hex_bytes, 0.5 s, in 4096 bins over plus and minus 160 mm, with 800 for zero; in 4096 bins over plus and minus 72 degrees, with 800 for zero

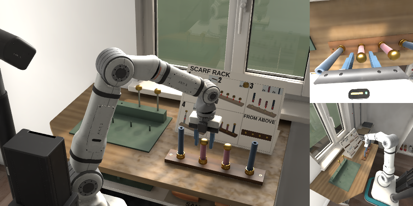R 174 929 1277, 0 100 0, 92 0 -38, 46. Base. Camera 1038, -1 51 86, 100 1 0

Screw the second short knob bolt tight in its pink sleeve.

8038007FD8017FD44895E800800800
